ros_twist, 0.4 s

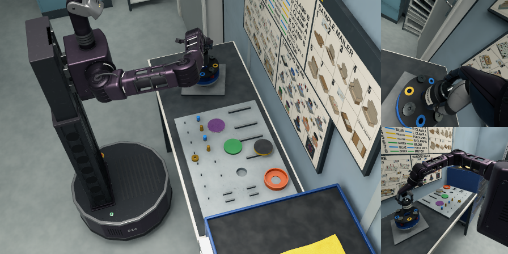R 512 71 183, -1 1 -100, 62 78 0, 45, tips 11 11 105, 19 68 105, 5 68 105, -9 36 47, -18 35 43. Base. Camera 129 -1400 1577, 12 61 -78, 96 -28 -7

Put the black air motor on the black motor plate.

twist: {linear: {x: 0.004, y: 0.019, z: -0.022}, angular: {x: -0.01, y: 0.01, z: 0.01}}
gripper: {position: 0.029}
thumb: {thumb_x: 0.004, thumb_y: 0.000, thumb_z: -0.003}
index: {index_x: 0.000, index_y: 0.000, index_z: 0.000}
middle: {middle_x: 0.000, middle_y: 0.000, middle_z: 0.000}
ring: {ring_x: 0.000, ring_y: 0.000, ring_z: 0.000}
little: {little_x: 0.000, little_y: 0.000, little_z: 0.000}
cmd_vel: {linear: {x: 0.000, y: 0.000}, angular: {z: 0.000}}
